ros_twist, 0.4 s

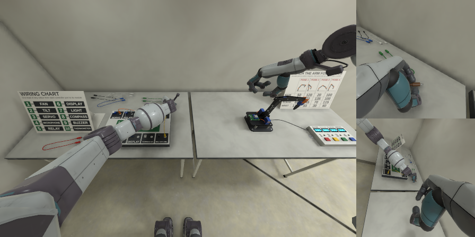R 563 -370 391, 0 0 -100, 57 82 0, 9, tips 24 37 133, 26 79 136, 9 54 93. L 916 55 5, 53 -40 -75, -60 -80 0, 8, tips 24 -38 134, 26 -79 135, 8 -54 93. Base. Head 0 51. Camera 134 0 740, 63 0 -78, 0 -100 0

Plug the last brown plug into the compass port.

right_twist: {linear: {x: 0.000, y: 0.000, z: 0.000}, angular: {x: 0.00, y: 0.00, z: 0.00}}
right_gripper: {position: 0.009}
right_thumb: {thumb_x: 0.000, thumb_y: 0.000, thumb_z: 0.000}
right_index: {index_x: 0.000, index_y: 0.000, index_z: 0.000}
right_middle: {middle_x: 0.000, middle_y: 0.000, middle_z: 0.000}
left_twist: {linear: {x: 0.019, y: 0.008, z: -0.018}, angular: {x: 0.00, y: 0.00, z: 0.07}}
left_gripper: {position: 0.009}
left_thumb: {thumb_x: 0.000, thumb_y: 0.000, thumb_z: 0.000}
left_index: {index_x: 0.000, index_y: 0.000, index_z: 0.000}
left_middle: {middle_x: 0.000, middle_y: 0.000, middle_z: 0.000}
cmd_vel: {linear: {x: 0.000, y: 0.000}, angular: {z: 0.000}}
head: {pan: 0.00, tilt: 0.00}
